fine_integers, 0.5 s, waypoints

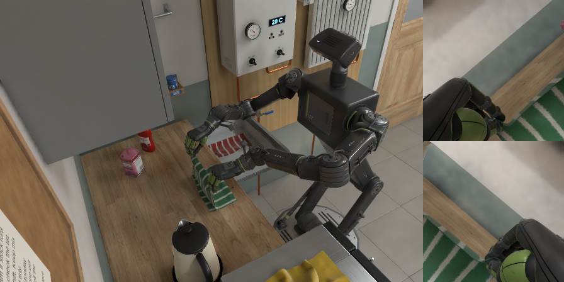R 615 -186 1055, 49 13 -86, 84 21 50, 0, tips 15 48 122, 19 56 126, 3 53 124, -12 49 122, -28 51 109. L 623 23 1053, 48 -11 -87, -85 20 -49, 0, tips 15 -43 125, 24 -53 127, 2 -46 125, -13 -47 122, -28 -49 109. Base. Camera 939 875 2002, -28 -73 -62, -90 43 -9
61544,-18583,105499,16919,21855,5990,0,1463,4782,12167,1935,5593,12619,311,5267,12408,-1244,4927,12186,-2758,5132,10925,62296,2287,105282,-17223,21689,-5674,0,1514,-4344,12481,2381,-5339,12658,240,-4636,12511,-1276,-4655,12192,-2787,-4890,10869,0,0,0

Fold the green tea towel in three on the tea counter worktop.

63805,-18516,101769,16974,21928,5914,0,1877,6668,11132,1986,3921,11892,400,4794,12192,-1245,4967,12187,-2757,5035,10924,64488,2310,101538,-17256,21727,-5553,0,1826,-7304,11072,1877,-3383,11809,476,-3967,12173,-1275,-4724,12193,-2782,-4934,10918,-7,3,1
